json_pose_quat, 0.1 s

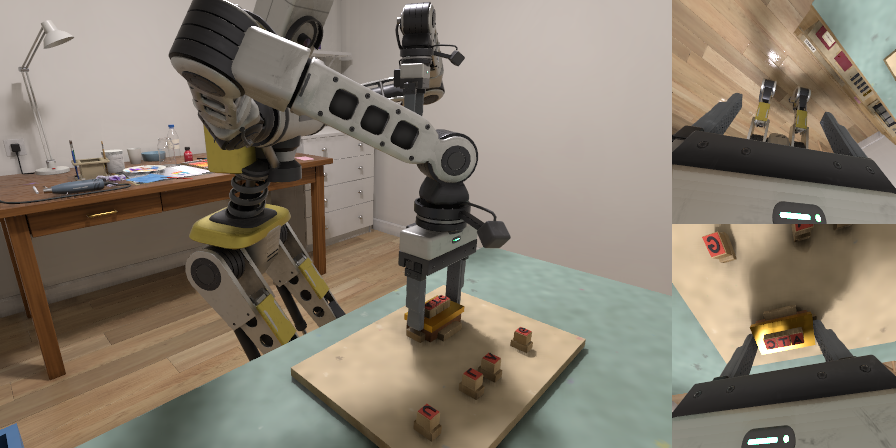R 442 -366 43, 0 0 -100, -48 -88 0, 76. L 337 57 259, 0 0 -100, 0 -100 0, 110. Base. Camera 481 -883 329, -32 90 -31, 94 33 -1
{"right": {"position": [0.442, -0.366, 0.043], "rotation": [0.000, -0.969, 0.248, 0.000], "gripper": 0.076}, "left": {"position": [0.337, 0.057, 0.259], "rotation": [0.000, 1.000, 0.000, 0.000], "gripper": 0.110}, "base": [0.000, 0.000, 0.000]}

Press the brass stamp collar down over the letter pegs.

{"right": {"gripper": 0.090}}
